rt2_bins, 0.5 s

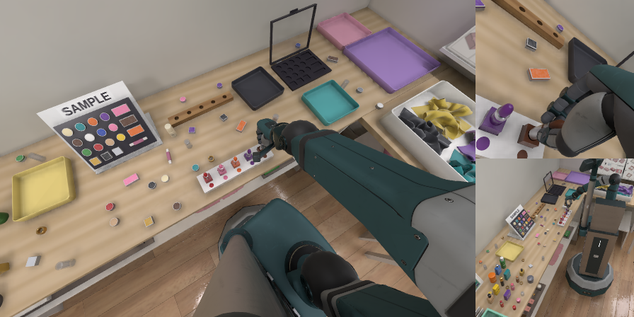R 203 367 87, -2 -4 -100, 41 91 -5, 7, tips 15 34 124, 21 54 125, 5 57 125. Base. Head 52 69. Camera -25 217 606, 23 28 -93, 78 -62 0

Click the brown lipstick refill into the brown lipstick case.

0 127 128 123 128 128 128 255 128 128 128 128 128 128 128 128 128 128 128 128 128 128
